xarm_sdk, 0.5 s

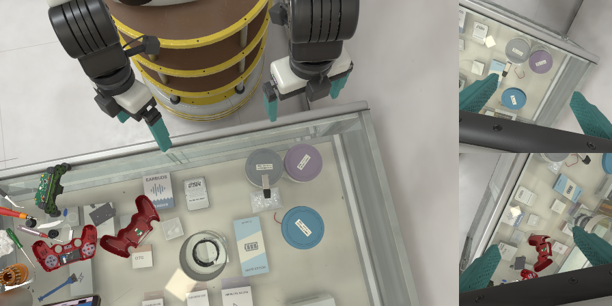R 568 -138 241, 37 4 -93, 69 66 30, 110. L 591 169 303, 14 6 -99, -17 99 4, 110. Camera 767 5 974, -16 2 -99, 19 98 -1
right.set_servo_cartesian([568.2, -137.7, 240.5, 161.9, 12.5, 129.5])
right.set_gripper_position(850)
left.set_servo_cartesian([590.5, 168.9, 302.8, 177.7, 8.8, -170.7])
left.set_gripper_position(850)

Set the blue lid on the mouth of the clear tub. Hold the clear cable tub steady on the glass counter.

right.set_servo_cartesian([617.8, -121.3, 209.4, 143.9, 2.8, 100.2])
left.set_servo_cartesian([655.0, 158.5, 253.3, 177.5, 15.5, -165.3])
